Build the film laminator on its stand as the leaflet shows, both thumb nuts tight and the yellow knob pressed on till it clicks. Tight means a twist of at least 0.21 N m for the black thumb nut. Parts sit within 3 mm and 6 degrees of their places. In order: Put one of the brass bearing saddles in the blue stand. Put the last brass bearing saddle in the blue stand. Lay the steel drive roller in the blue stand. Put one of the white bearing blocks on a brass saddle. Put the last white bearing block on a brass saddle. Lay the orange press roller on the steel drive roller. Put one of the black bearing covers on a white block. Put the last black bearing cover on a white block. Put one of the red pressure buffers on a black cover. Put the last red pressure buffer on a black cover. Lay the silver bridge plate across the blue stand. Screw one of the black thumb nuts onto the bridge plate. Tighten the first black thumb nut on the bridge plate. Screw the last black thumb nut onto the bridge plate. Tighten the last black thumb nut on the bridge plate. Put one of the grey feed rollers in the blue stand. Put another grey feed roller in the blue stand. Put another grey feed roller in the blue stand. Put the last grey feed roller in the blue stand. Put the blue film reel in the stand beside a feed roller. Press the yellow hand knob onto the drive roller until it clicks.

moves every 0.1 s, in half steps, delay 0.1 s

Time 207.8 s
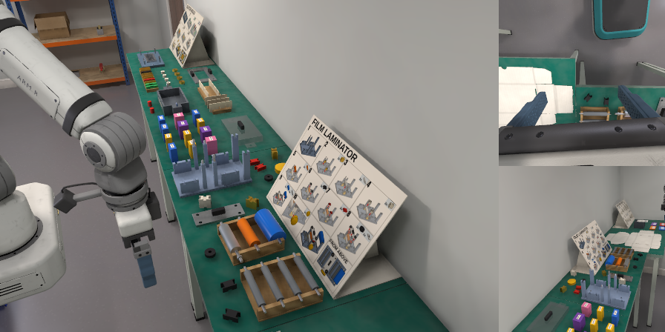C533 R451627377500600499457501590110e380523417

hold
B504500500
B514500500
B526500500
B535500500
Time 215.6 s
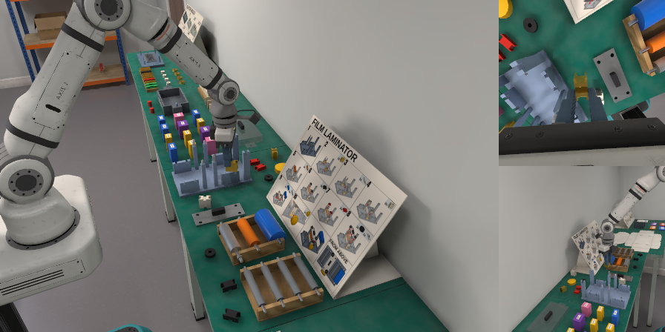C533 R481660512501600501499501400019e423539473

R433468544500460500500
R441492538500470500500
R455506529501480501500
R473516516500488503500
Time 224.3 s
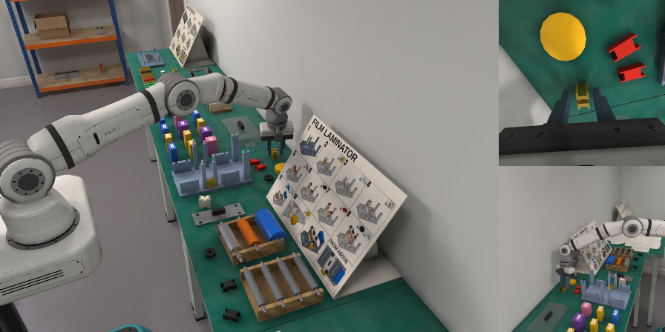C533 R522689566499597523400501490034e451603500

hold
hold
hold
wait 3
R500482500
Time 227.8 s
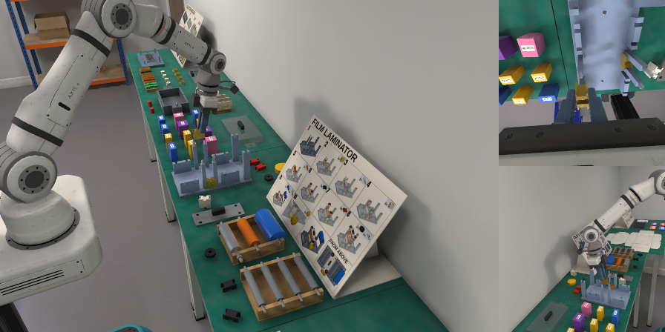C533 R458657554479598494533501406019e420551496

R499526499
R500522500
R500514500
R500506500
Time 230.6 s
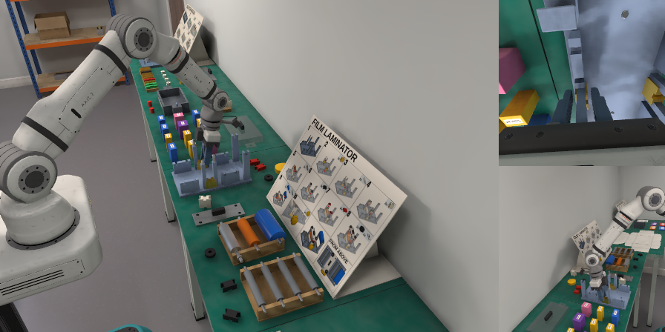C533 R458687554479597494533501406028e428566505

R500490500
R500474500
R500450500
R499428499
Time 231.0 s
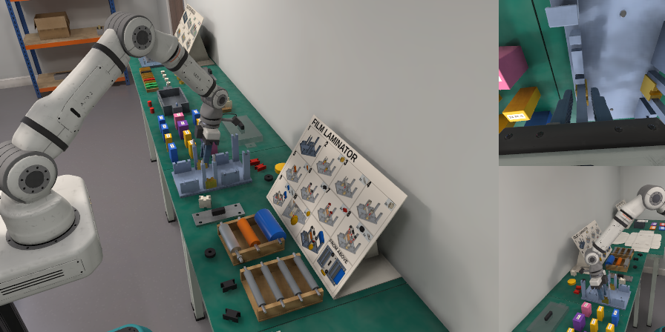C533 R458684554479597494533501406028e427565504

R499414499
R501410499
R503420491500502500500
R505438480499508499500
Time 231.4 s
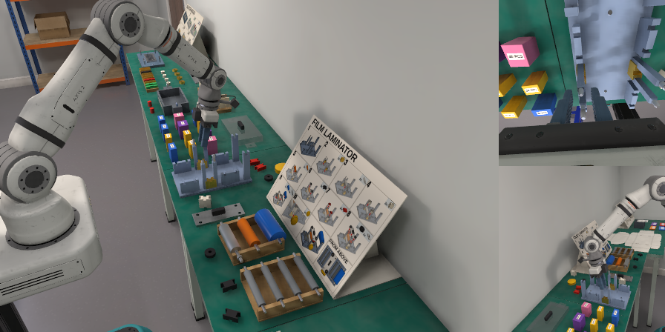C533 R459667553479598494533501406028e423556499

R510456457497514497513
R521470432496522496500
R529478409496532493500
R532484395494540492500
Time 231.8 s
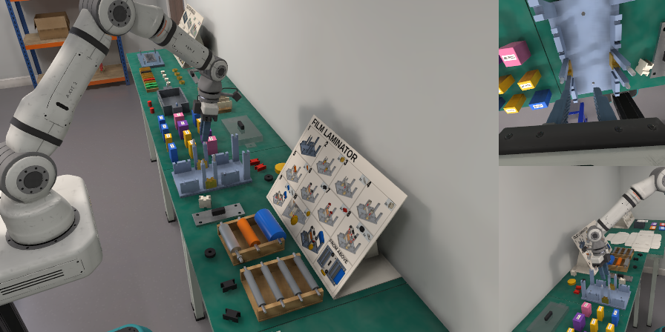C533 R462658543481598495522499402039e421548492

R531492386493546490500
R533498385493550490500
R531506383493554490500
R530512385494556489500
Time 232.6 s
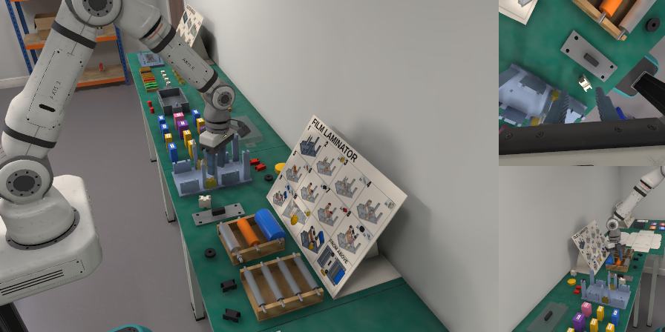C533 R475662496491600498449494414041e423537468

R526532389498556490500
R524532388500552492500
R524534391498546493500
R523534398498542493500
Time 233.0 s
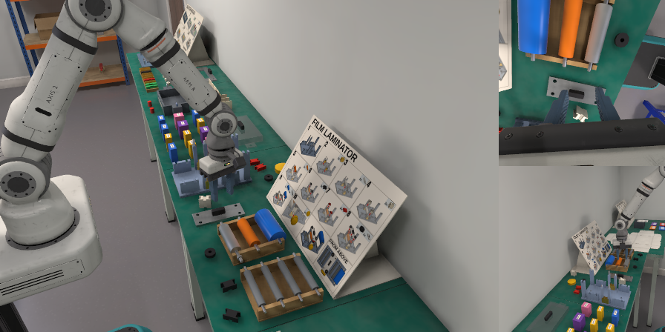C533 R480668476497600500423497437041e427536458

R521534412500534494500
R518532429500524497500
R513528452500516497500
R508522474
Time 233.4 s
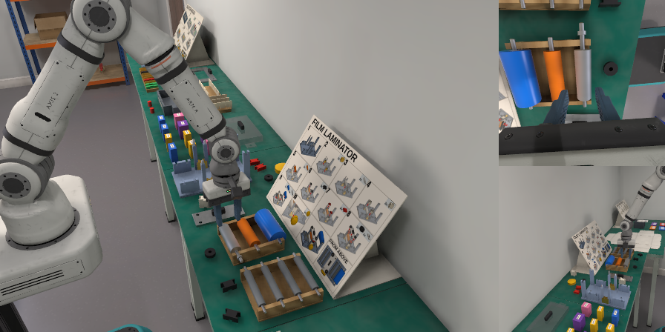C533 R485675456500600501409500459041e433539449

R503514489499504499500
hold
hold
R500500500
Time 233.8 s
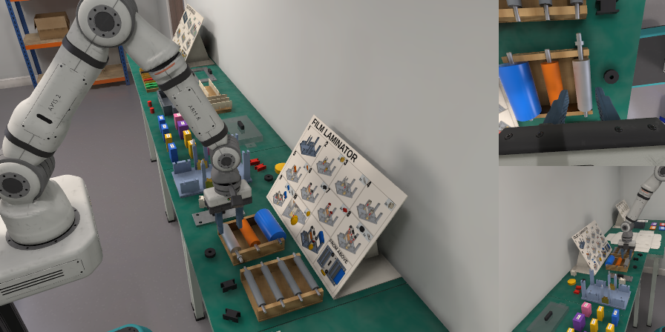C533 R486678454501600500408501462041e435541447

hold
R499506501
R496514502
R496526502
R496536502
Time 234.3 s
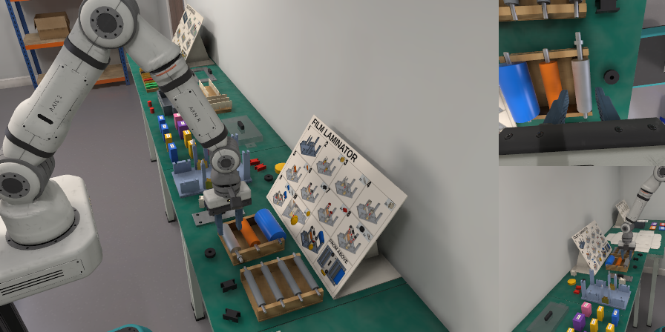C533 R485679454501600500408501462041e436542448

R497540500
R497536500
R500526500
R500518500
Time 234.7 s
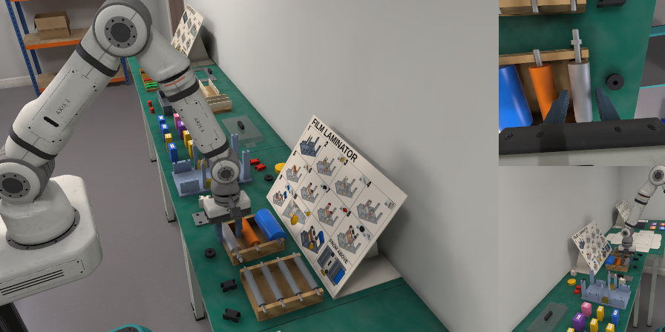C533 R485687454501600500408501462041e441546449

R500510500
hold
hold
R499500499500500500480
hold
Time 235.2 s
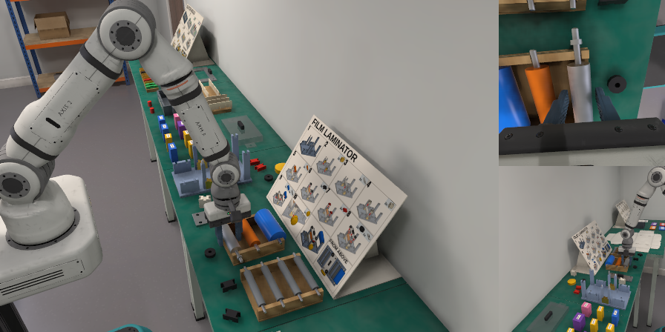C533 R485689454501600500408501462041e443548449

hold
R500498500
hold
hold
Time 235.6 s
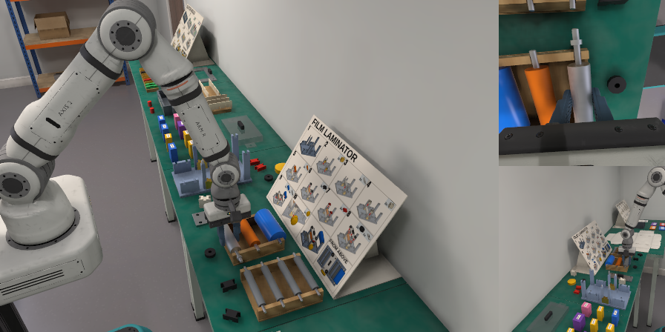C533 R485689454501600500408501462029e443548449

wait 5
R500496500
hold
hold
R499480501
R500464503
R497452511
R493450524
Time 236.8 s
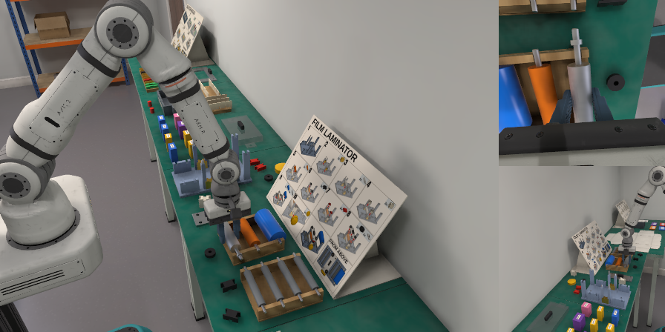C533 R485686454501600500408501462029e441546449

R488456553
R483464578
R477468597
R471468602
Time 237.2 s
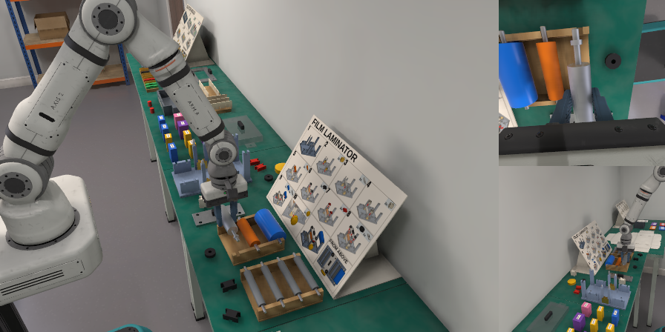C533 R483678464501600500408501462029e434541453

R468466603501502499500
R464466601
R461458598
R457448594500502500500
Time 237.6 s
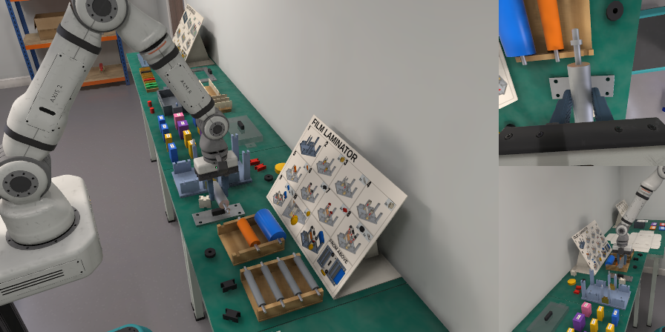C533 R476672484502600500407501463029e426537463

R457440589
R458440587501504501500
R468450594
R477466605
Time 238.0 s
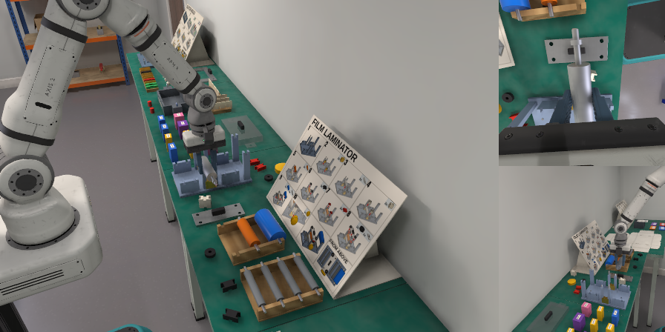C533 R467661503502600500407501464029e416533469

R483484611500502500500
R487496609
R489508595500502500500
R493518579
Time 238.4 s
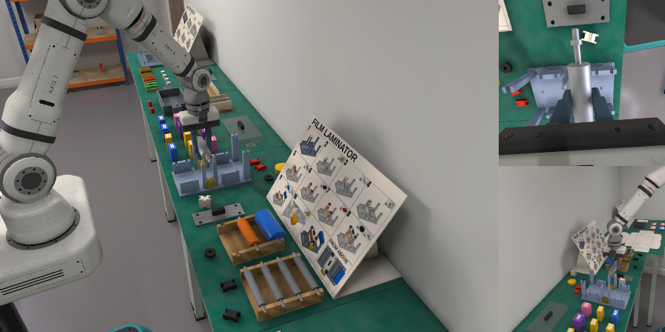C533 R463658524501600499406501465029e413536478

R494532552
R498544528503502500500
R499560510
R500570503
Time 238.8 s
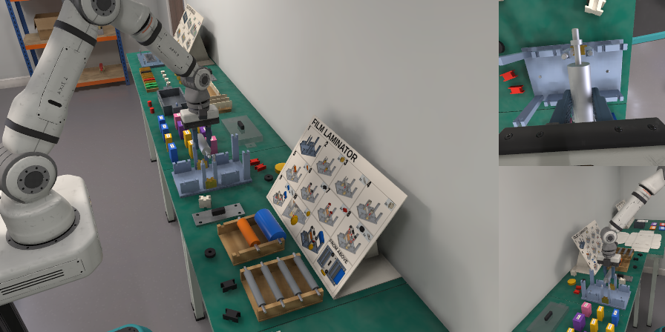C533 R462663536501600499406501466029e415542487

R500570500
R500560497
R501540496
R501522499
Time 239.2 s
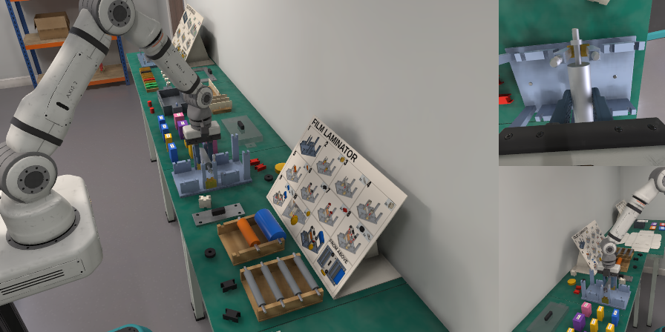C533 R462679536501600500406501467029e421549493

R500508500
hold
hold
hold
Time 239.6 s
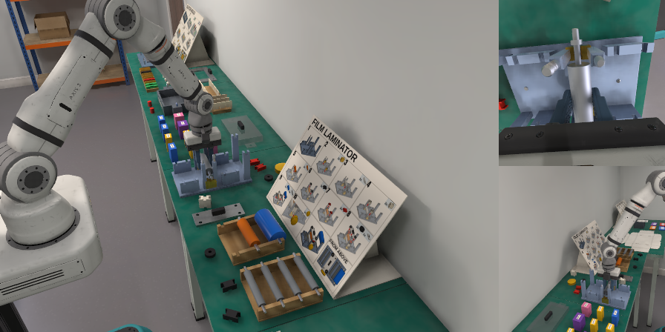C533 R462682536501600500406501467029e422551494

R499496499
R499498499499500499500
R499506499
R499512499
R499518499
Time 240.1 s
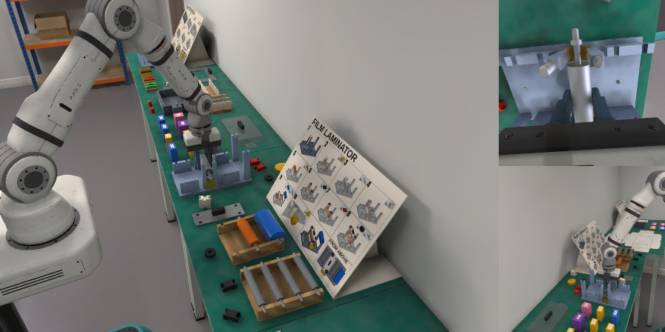C533 R462684536502600500406501467029e422551495

R501516499
R500512500
R500506500
R499502499
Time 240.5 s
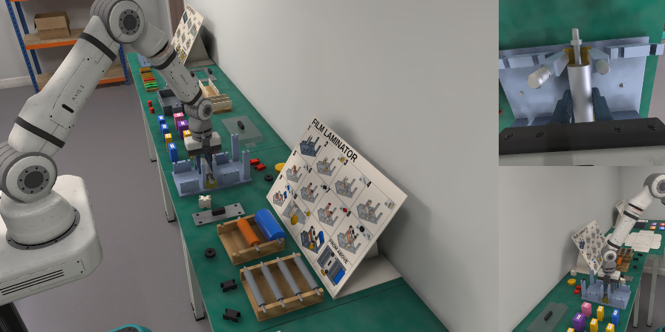C533 R462687536502600500406501467029e424554496

hold
hold
R499500499499500501515
R499500499499500501510
hold
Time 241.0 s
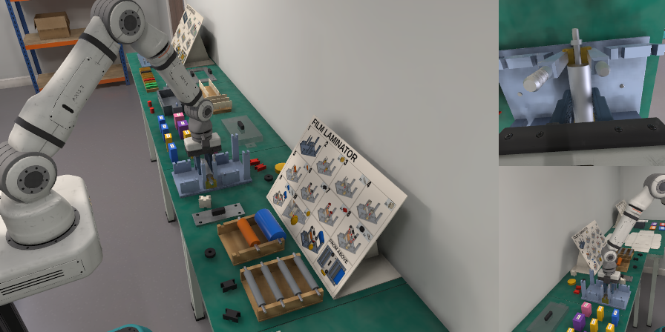C533 R462688536502600500406501467029e424554496

R500500500
R500492500
R500476500
R499450499
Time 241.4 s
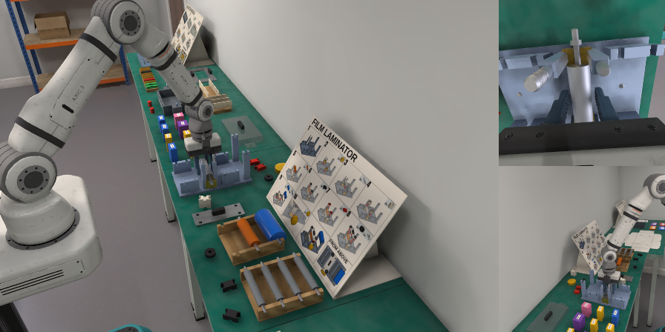C533 R462687536501600499406501467039e424554496

R499426499
R499414499500496500500
R500414494500492500500
R501420479500480500500
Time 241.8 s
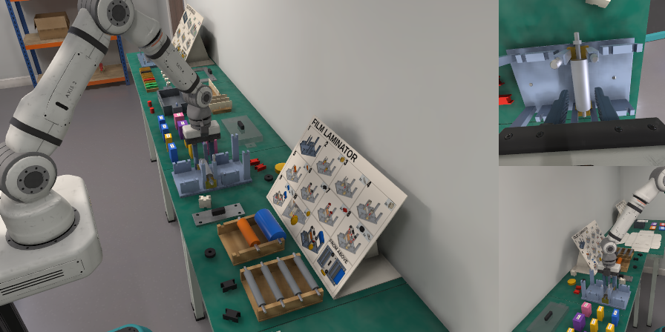C533 R462674536501600500406501466039e419546491

R505430452500462500500
R504444429500448500495
R501462418500442500500
R498482421500438500500
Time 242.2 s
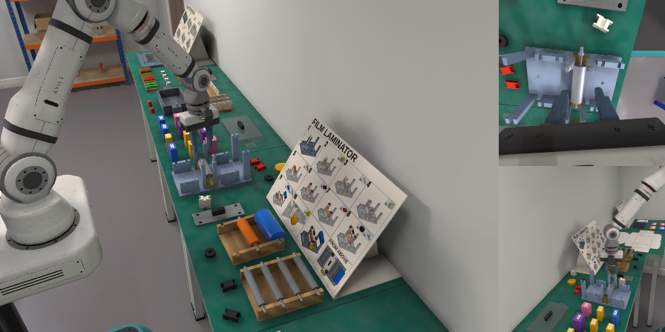C533 R462660528501600500417501445039e414537481

R498504424499436501500
R501524429499436501500
R503542436500438500500
R504556446500440500500
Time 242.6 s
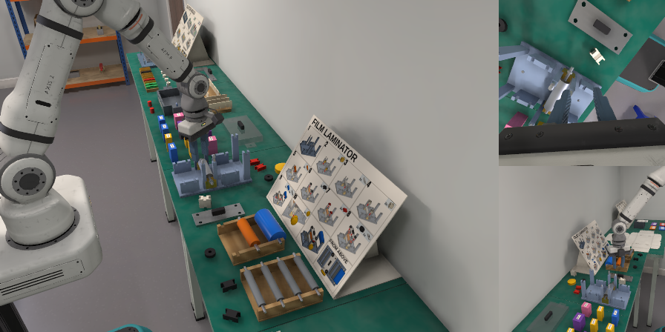C533 R462659515501600501444501417034e413533472

R509568453499442499500
R510572463499448499500
R509566473500458500500
R505552486500472500500
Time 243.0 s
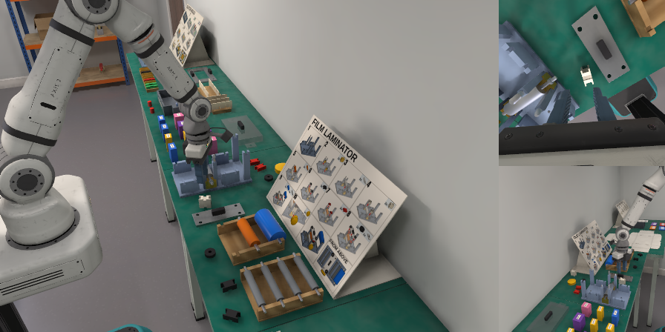C533 R463671504500600501482501402034e420537473

R504536493500484500500
R500520497500492500500
hold
hold
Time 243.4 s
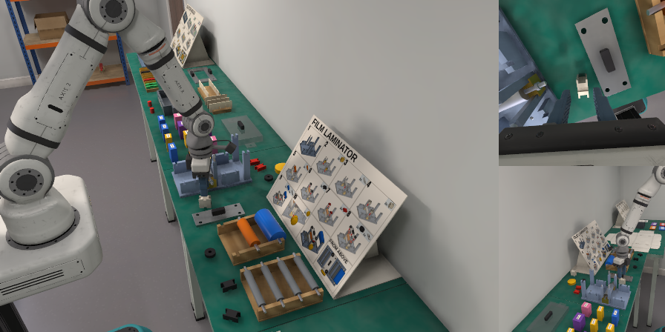C533 R464681502500600501501501400034e426542475

hold
hold
R499512499500498500500
R499524499
R499536499
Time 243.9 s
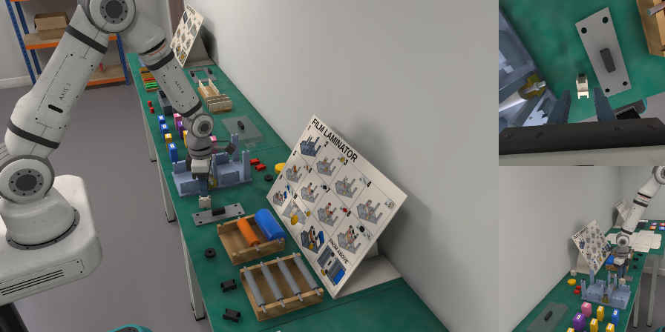C533 R464682502500600501501501400034e427542475

R500538500
R499530499
R500518500
hold
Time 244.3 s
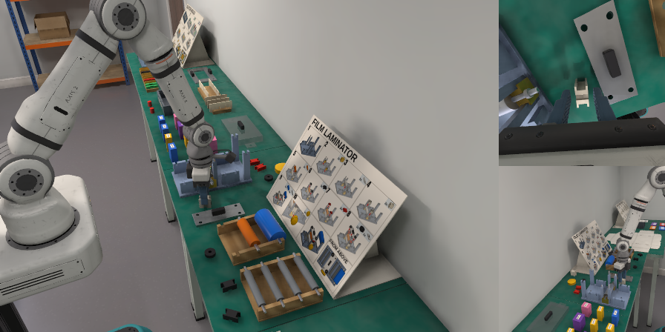C533 R464688502500600501502501400034e431547478

hold
hold
R499500499501498499476
hold
